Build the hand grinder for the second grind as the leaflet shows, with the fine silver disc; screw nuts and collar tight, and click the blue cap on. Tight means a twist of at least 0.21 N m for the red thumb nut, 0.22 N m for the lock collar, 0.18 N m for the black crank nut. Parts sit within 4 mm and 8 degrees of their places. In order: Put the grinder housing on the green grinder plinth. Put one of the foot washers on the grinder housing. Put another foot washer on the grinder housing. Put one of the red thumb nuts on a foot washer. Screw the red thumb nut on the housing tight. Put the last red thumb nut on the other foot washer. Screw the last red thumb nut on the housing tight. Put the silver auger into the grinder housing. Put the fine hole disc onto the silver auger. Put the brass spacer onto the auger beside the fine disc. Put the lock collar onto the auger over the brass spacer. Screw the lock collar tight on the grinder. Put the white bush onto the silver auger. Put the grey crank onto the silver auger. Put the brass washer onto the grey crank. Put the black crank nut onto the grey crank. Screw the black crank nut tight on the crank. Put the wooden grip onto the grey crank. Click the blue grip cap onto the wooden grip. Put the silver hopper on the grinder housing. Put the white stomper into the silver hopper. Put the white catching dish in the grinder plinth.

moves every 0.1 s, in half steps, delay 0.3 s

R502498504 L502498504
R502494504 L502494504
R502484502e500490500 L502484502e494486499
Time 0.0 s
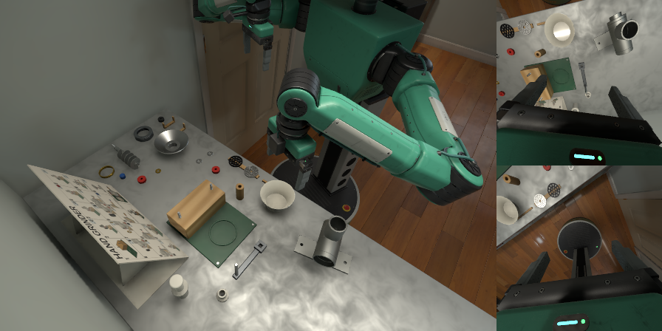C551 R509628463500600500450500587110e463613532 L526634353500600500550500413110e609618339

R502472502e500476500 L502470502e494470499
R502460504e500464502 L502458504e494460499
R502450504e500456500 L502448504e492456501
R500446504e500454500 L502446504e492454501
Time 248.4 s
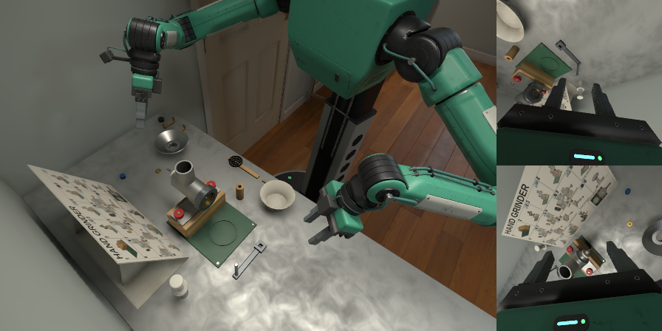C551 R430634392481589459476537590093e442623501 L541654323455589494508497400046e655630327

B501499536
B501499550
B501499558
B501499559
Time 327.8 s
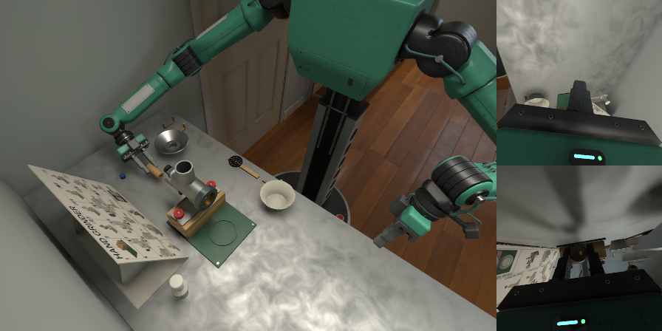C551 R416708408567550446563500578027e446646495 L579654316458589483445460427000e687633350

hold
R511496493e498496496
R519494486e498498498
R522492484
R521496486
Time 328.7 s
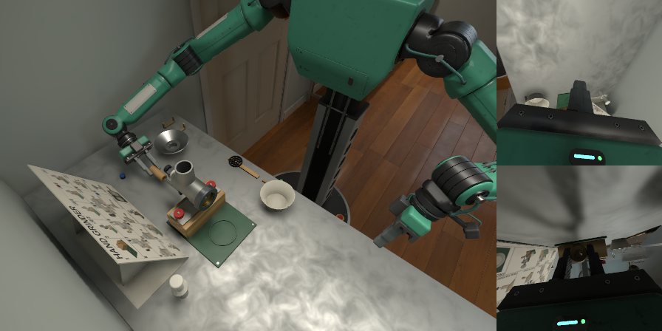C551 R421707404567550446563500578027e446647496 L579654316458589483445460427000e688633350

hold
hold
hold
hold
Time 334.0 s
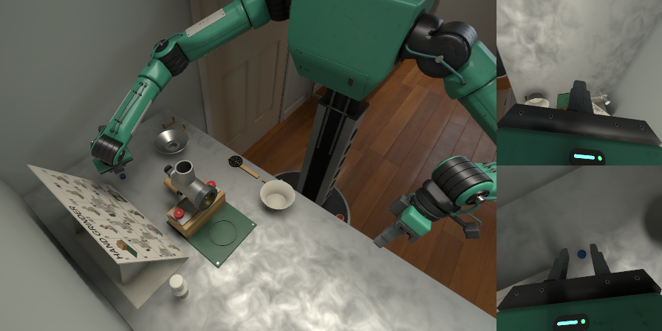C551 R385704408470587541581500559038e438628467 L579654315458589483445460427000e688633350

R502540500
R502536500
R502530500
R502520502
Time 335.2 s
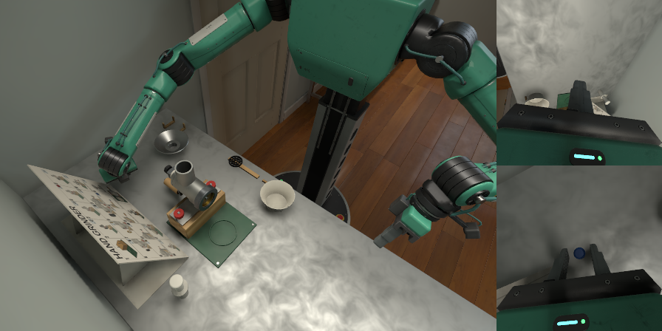C551 R386716407471586541581500559021e442634462 L579654316458589483445460427000e688633350

hold
R500470500498500498500
R504444500495500491500
R522430500481504468500e474466540
R544430500467508443500e475470552
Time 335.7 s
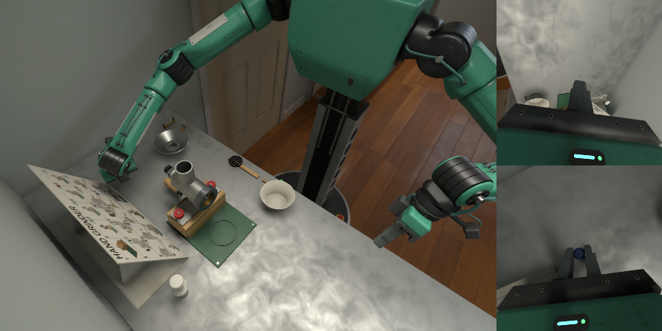C551 R386714407471587540581499559019e441633463 L579654315458589483445460427000e688633350

R562434500458508432500e480484556
R574450499457508429500e493502556
R581472498455508429500
R583492496455508429500
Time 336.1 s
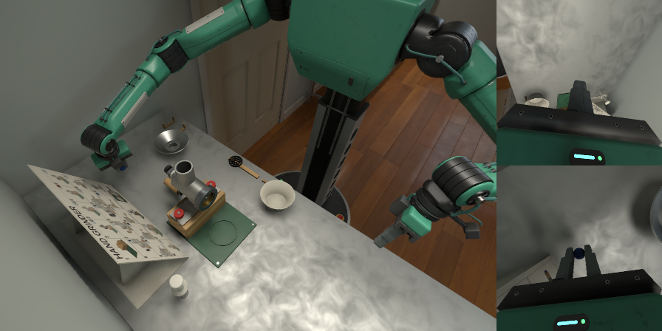C551 R394700407504597522580484558019e436627475 L579654316458589483445460427000e688633350

R581516496453508429500
R579536494451510431500
R573550489454510435500
R564552486457510444500
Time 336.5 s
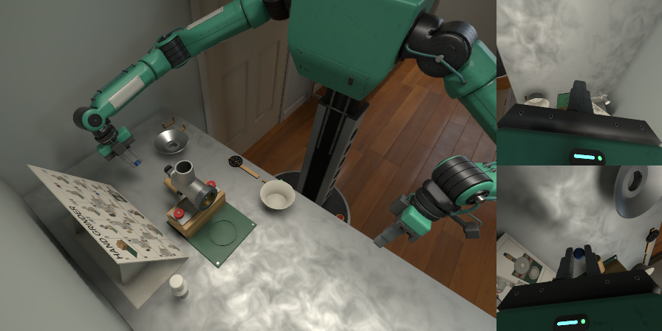C551 R411697406553584489570464562019e438634485 L579654316458589483445460427000e688633350

R548536481470508461500
R536516481484506478500
R521502490493502491500
hold
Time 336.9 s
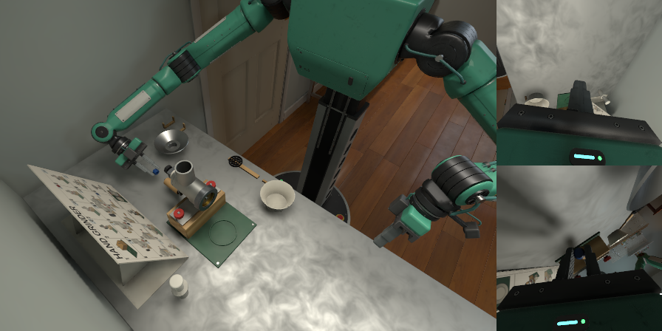C551 R424707403579549464558458570019e446646480 L579654316458589483445460427000e688633350

hold
hold
R509500493
R517502486500498500500
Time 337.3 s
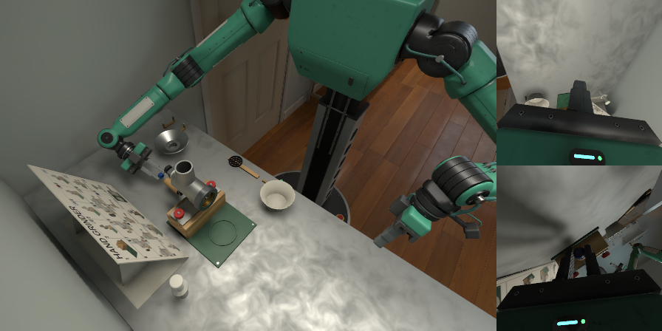C551 R426707401581545462557458570019e448648479 L579654316458589483445460427000e688633350

R522502484
R519498486
R517500490
R515500489
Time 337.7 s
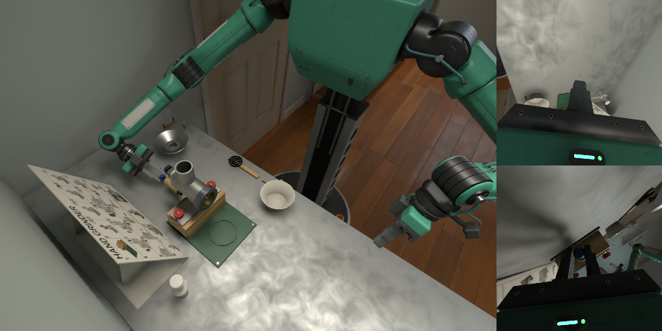C551 R429708399581545462556458571019e448649478 L579654315458589483445460427000e688633350

R517502488
R521506486
R521508488
R521510488
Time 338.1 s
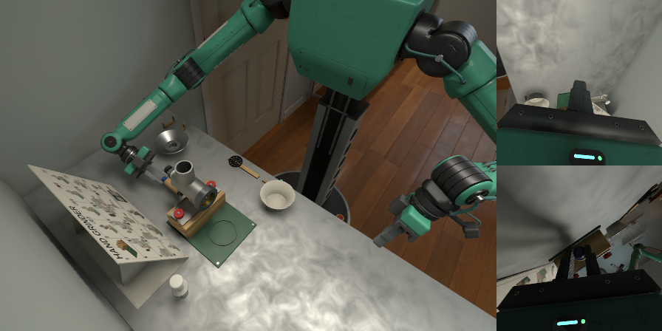C551 R431708397581545462556458571019e449650478 L578654316458589483445460427000e687633350

hold
R519512490
Re501502494
hold
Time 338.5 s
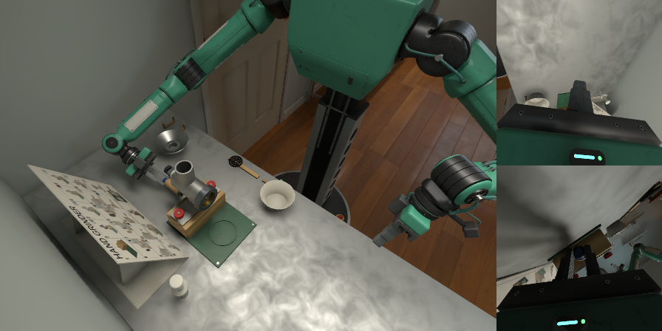C551 R432708396581545462556458571019e450650478 L578654316458589483445459427000e687633350

hold
R511506495
R506502501
R499500506
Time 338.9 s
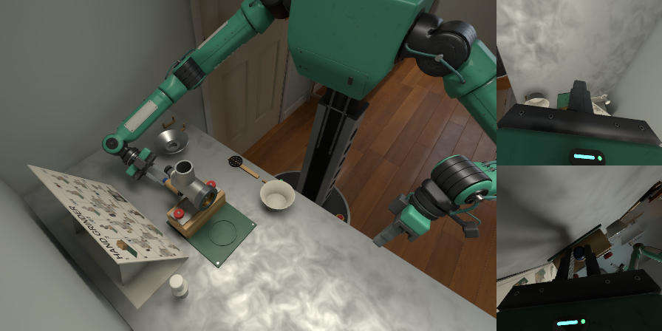C551 R432708396581544462556458571019e449650478 L579654316458589483445459427000e687633350

R493498511
R493498511
hold
hold
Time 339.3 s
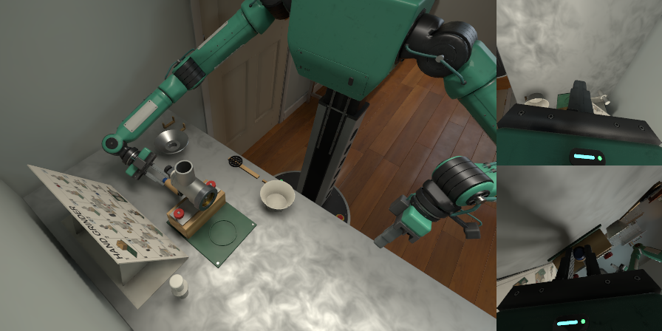C551 R432708396581545462556458571019e449649478 L579654315458589483445460427000e688633350

hold
R502500504
R504502502500500500515
R504500502500500500513
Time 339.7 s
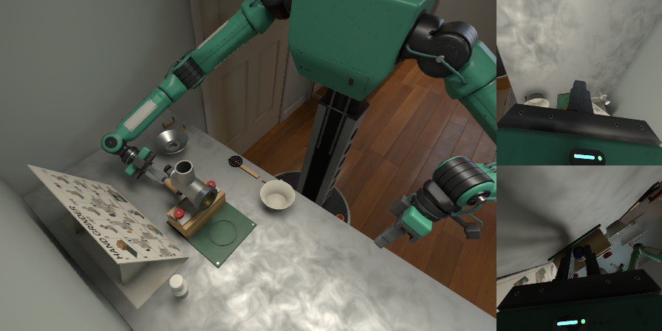C551 R431708396581545462556458571019e449649478 L579654315458589483445460427000e688633350

R504500502
hold
hold
hold
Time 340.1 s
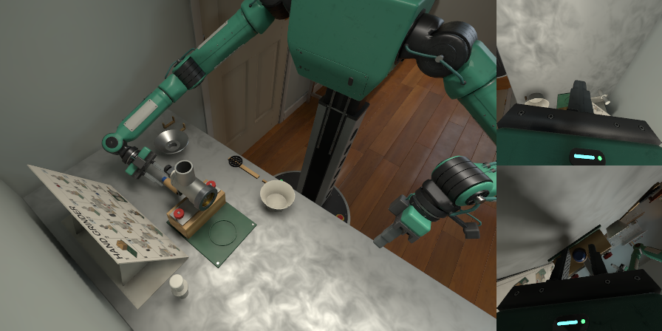C551 R431708397581545462557458571032e449650479 L579654316458589483445460427000e687633350

hold
R479484512
R458468520
R462448518
R483434512
R499424506
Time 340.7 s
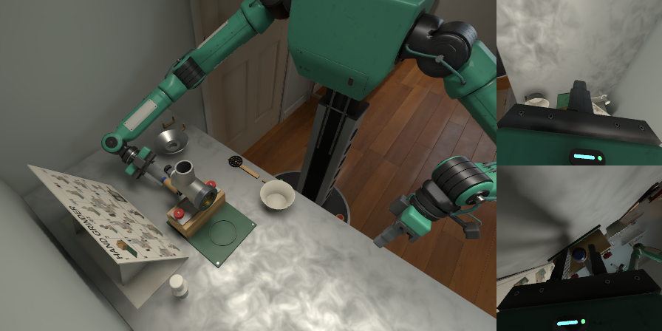C551 R428706398581545462557458571032e447647478 L579654316458589483445460427000e688633350

R510426501
R508454499
R502482500
hold
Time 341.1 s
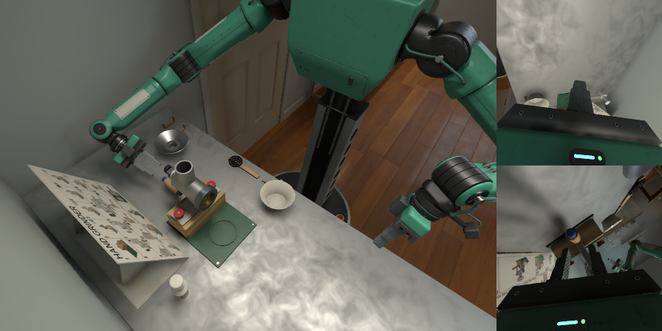C551 R425692400581545462557458571032e444644486 L579654316458589483445460427000e688633350

hold
hold
hold
B500504500
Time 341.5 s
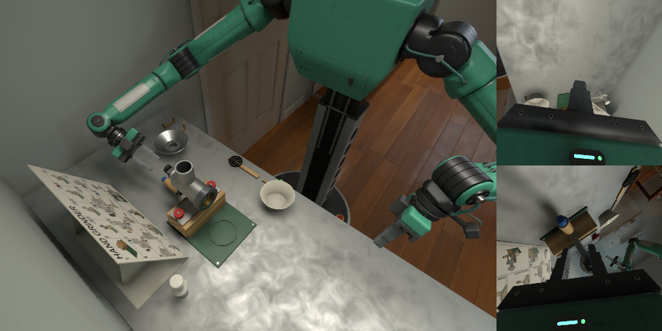C551 R425688399581545462557458571032e444644486 L579654315458589483445460427000e688633350

B500516500
B499531499
B499539499
B500536500
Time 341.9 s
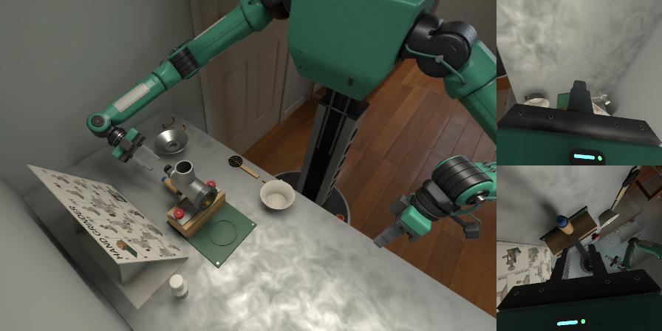C551 R426689399581545462556458571032e446644485 L579654315458589482445460427000e690633348

B500524500
hold
hold
hold
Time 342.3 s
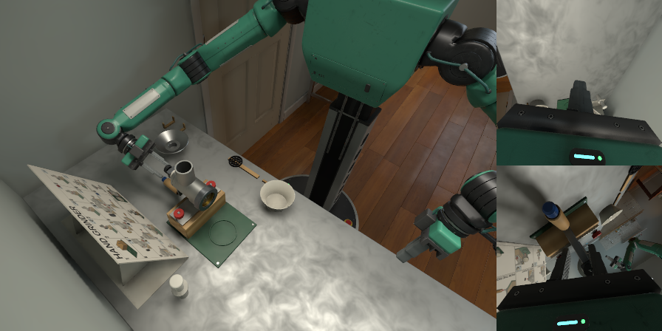C551 R440688388581546462557458571032e457644476 L593654304457589483445460427000e701633339

hold
hold
hold
hold
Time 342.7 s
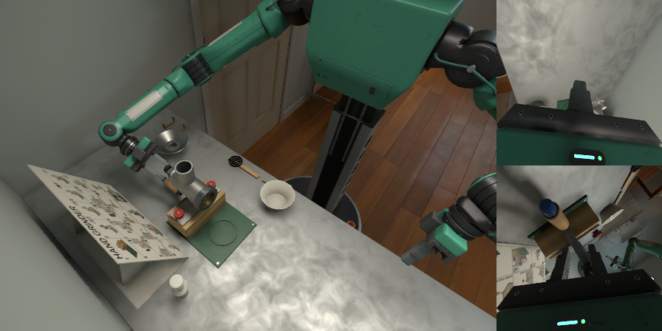C551 R438689390581545462557458571032e457644476 L591653306458589482445459427000e700633339

R500500504
hold
hold
R498502518515500515500
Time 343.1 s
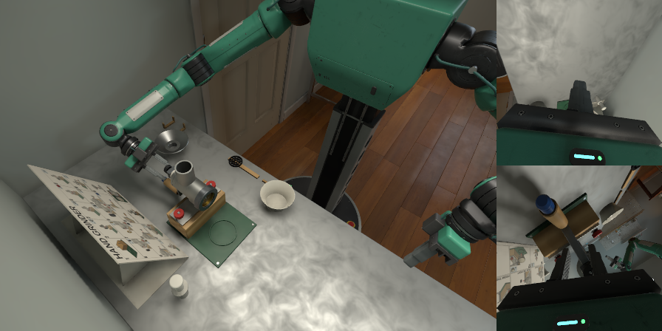C551 R439688389581545462557458571032e458644476 L592654305458589483445460427000e701633339

R494508540529502533489
R487508573538504546500
R480508605541506550489
R476508624541506552500
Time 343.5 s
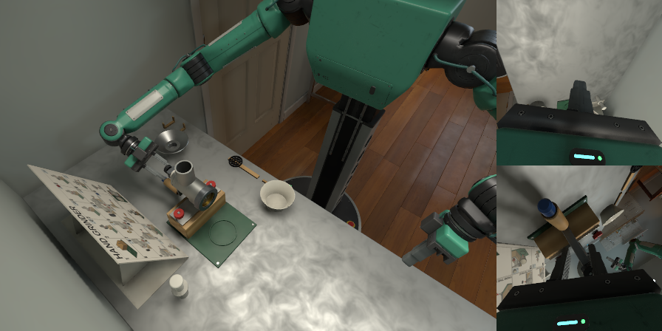C551 R438689392577554466560457567029e456642482 L592654305458589483445460427000e701633339

R477508632541508552490
R479510633541510554500
R481514629539510558500
R481520609535510558500
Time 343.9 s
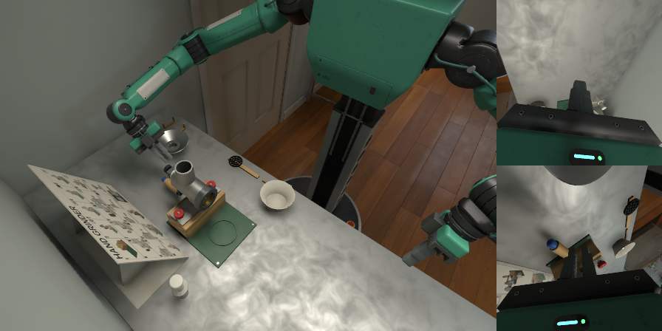C551 R434692414549586484578466552000e453630506 L592654305458589483445460427000e701633339

R482524585531510553500
R487530549522506538500
R494532522512504521500
R497520506505502509500
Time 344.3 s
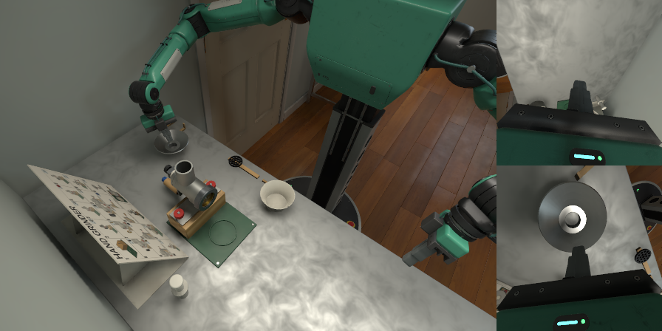C551 R429696439508599508592490539000e454618522 L592654305458589483445459427000e701633339

hold
hold
hold
hold
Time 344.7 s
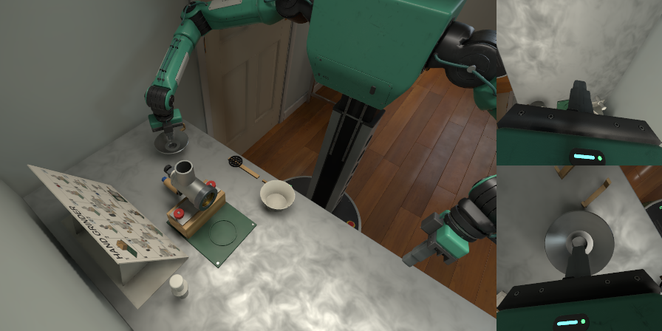C551 R427701444494599516593500536000e455620521 L592654305458589483445460427000e701633339

R502500500
R502500498
hold
hold
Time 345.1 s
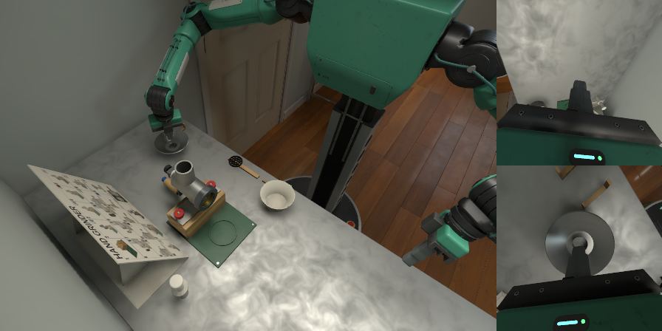C551 R427701444494599516593500536000e455620521 L592654305458589483445460427000e701633339

hold
R502520500
R504540500
R504552502
R504550502e502522484
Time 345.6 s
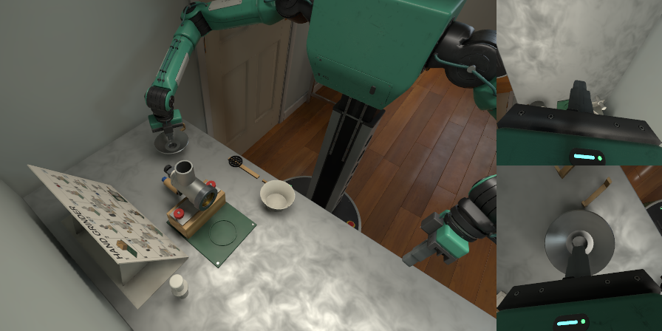C551 R427701443494599516593500536000e455621521 L592654305458589483445460427000e701633339

R502542502e501518486
R502530500500500502514e501514488
R502518502500500500512e503510494
R502506502500500500500
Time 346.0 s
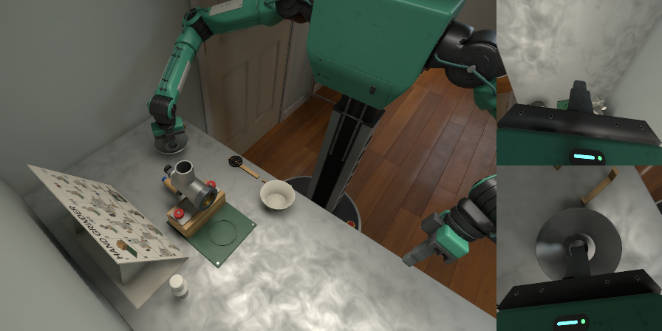C551 R428712444494599516593500536000e456626518 L592654305458589483445460427000e701633339

hold
R500506502
hold
hold
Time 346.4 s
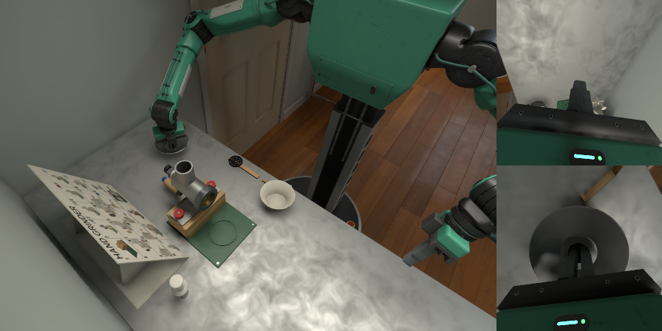C551 R428715443493599516593500536007e456626518 L592654305458589483445459427000e701633339

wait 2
R500478502
R500450500500496500500
R501424492498472500500
R510412479494444499500
R523406454490424495500
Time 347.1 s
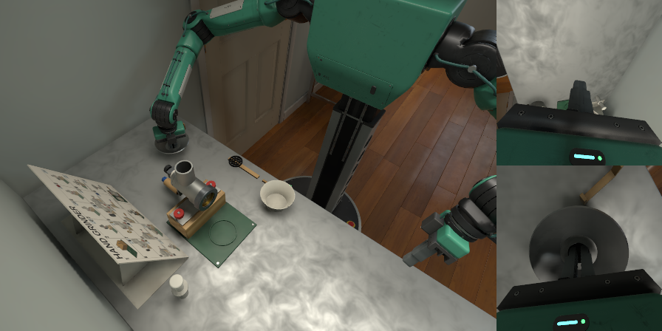C551 R428712443494599516593500536007e455624519 L592654305458589483445460427000e701633339

R535406429491412489500
R541410414491408489500
R541412406489410493500
R544412404486414497500e481502452
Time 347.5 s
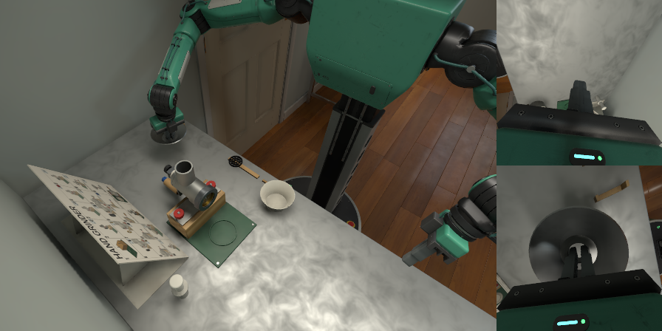C551 R431694436491599507568501573007e453617520 L592654305458589483445459427000e701633339

R546412404488416499500
R546414402490418503500
R546418398491420507500
R548418396497418512500
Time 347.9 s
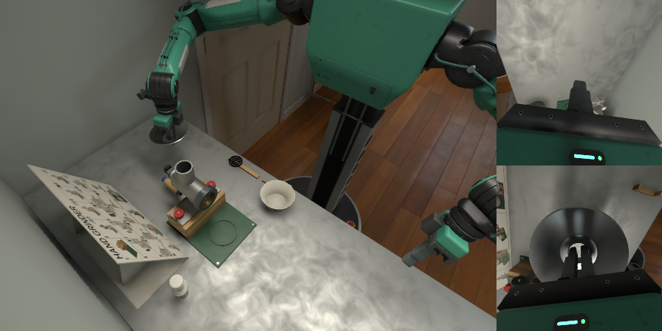C551 R439678418494600496516505599007e450618514 L592654305458589483445460427000e701633339

R549420394500420516500
R546424396502430518500
R542438404502448518500
R534460421501468512500e499486405
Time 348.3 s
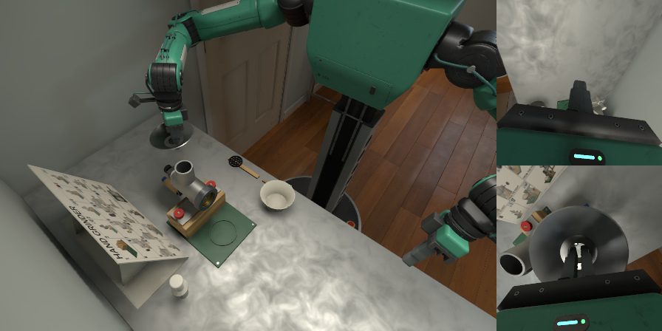C551 R450658394495599487449508586007e446620489 L592654305458589483445460427000e701633339

R524486442502486504500
R513514471502496500500
R507532493
R502524502
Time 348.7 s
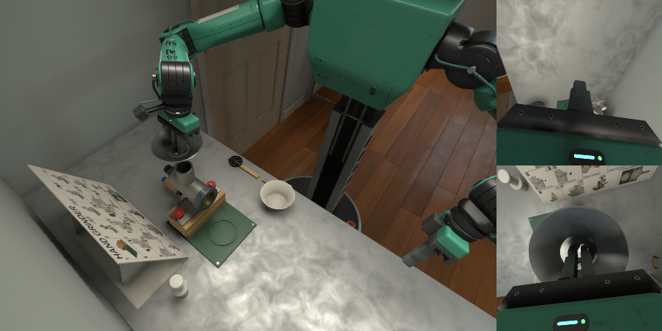C551 R458647374489598486423500564007e445618468 L592654305458589483445460427000e701633339

hold
R500498504
hold
hold
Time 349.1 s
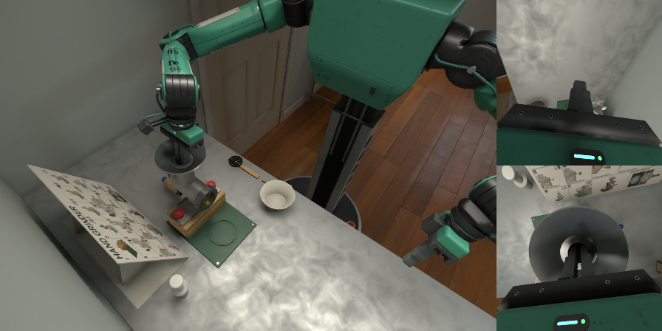C551 R459652371489599487422500563007e446620467 L592654305458589483445460427000e701633339

hold
R500506504500500498500
R500514504
R502518504500500498500
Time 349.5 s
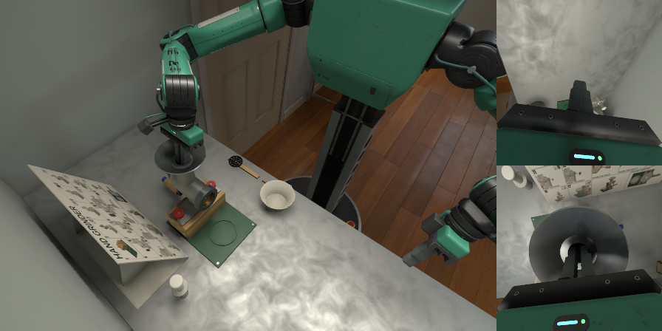C551 R459652371489598487422500563007e446620467 L592654305458589483445460427000e701633339

R502516504
R502510504
hold
hold
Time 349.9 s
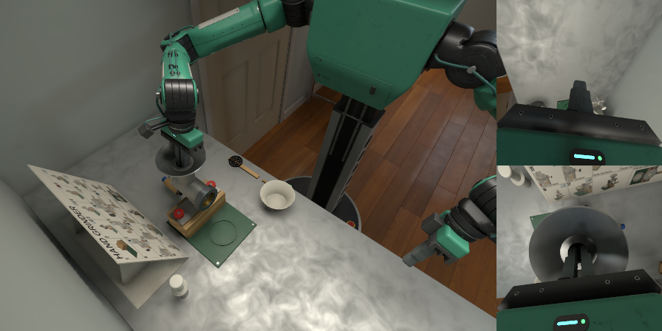C551 R459656372490599487422501563007e447622468 L592654305458589483445460427000e701633339

hold
R500506502
R500514502500500500495
R502512502
hold
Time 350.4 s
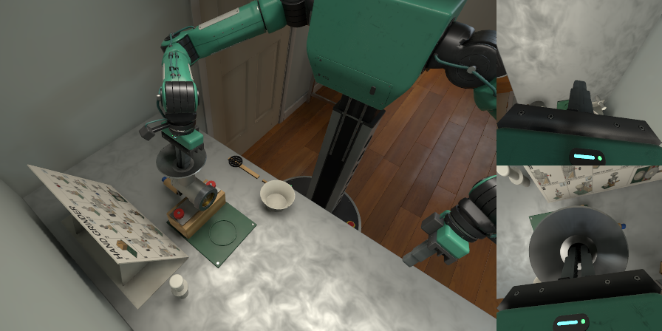C551 R459657372490599487422501563007e447623468 L592654305458589483445460427000e701633339

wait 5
R500498504
hold
hold
hold
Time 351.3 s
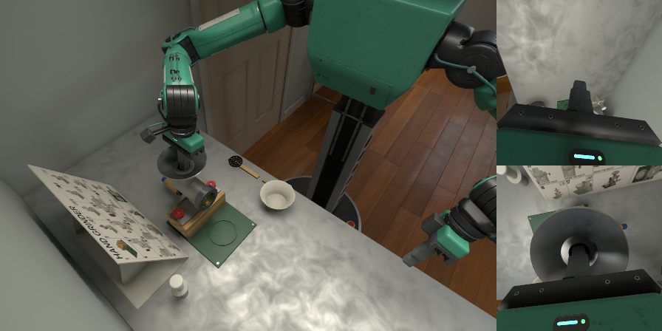C551 R459659372490599487422501563000e447623468 L592654305458589483445460427000e701633339

R500472504
R500442502
R498422498499510506500
R499422486499522512512e492458461
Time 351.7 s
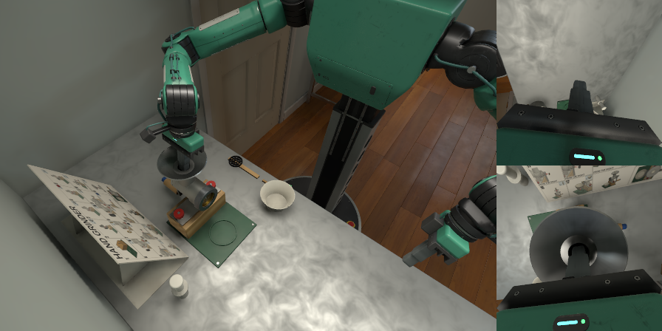C551 R459657372491599487422501563000e447623468 L592654305458589483445460427000e701633339

R497440445496540522500e497446427
R495464407491552527527e513450391
R494492381489554529500e533476373
R493514371487550529514e549492366
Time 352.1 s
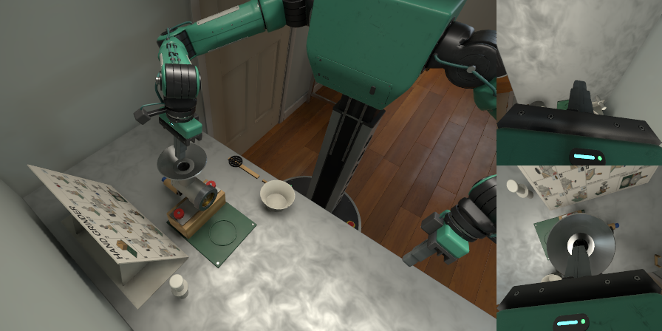C551 R458642367480597488434495575012e445614459 L592654305458589483445459427000e701633339

R494532373485544527500e560504375
R496544379484538525512e570512384
R499560385484532521500e577516391
R501574390486526519503
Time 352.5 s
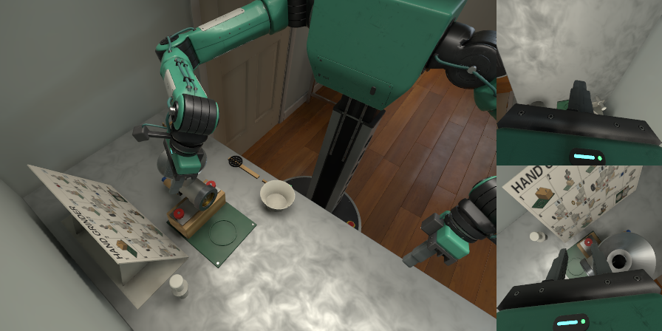C551 R457643343459591492464492593041e452610439 L592654305458589483445460427000e701633339

R502588398489516513500
R503602408493508507500
R501610430
R501606450
